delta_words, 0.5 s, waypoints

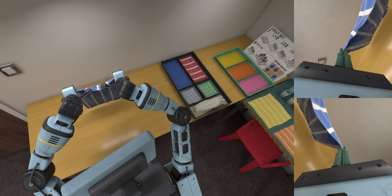R -136 698 490, -32 62 72, -25 -79 56, 2. L -348 695 392, -32 61 72, 25 79 -56, 2. Base. Camera 1943, 4 89 46, 100 -4 0

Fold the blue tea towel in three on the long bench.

R left 1 down 1 away 2 tipaway 0 close 2 L left 1 down 1 away 1 tipaway 0 close 2 B500500500
